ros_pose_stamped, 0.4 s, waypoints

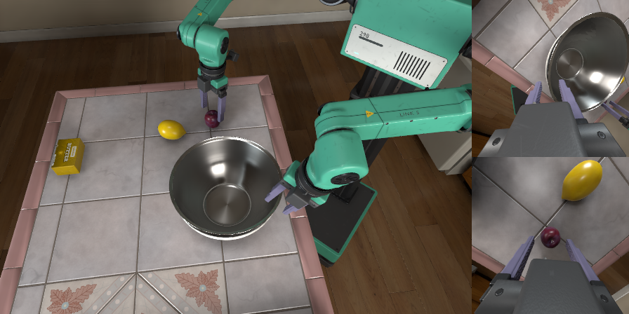R 392 -362 64, 7 -2 -100, -16 -99 1, 66. L 570 -19 152, 4 -32 -95, 12 -94 32, 36. Camera 868 93 750, -46 -35 -82, -62 79 1
right_pose: {position: {x: 0.3917, y: -0.3625, z: 0.0637}, orientation: {x: 0.996, y: -0.082, z: 0.037, w: 0.007}}
right_gripper: {position: 0.0660}
left_pose: {position: {x: 0.5699, y: -0.0185, z: 0.1523}, orientation: {x: 0.985, y: 0.064, z: 0.011, w: 0.163}}
left_gripper: {position: 0.0357}

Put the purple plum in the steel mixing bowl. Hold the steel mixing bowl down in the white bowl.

right_pose: {position: {x: 0.3940, y: -0.3637, z: 0.0229}, orientation: {x: 0.996, y: -0.077, z: 0.035, w: 0.008}}
right_gripper: {position: 0.0659}
left_pose: {position: {x: 0.5720, y: -0.0276, z: 0.1277}, orientation: {x: 0.985, y: 0.062, z: 0.011, w: 0.159}}
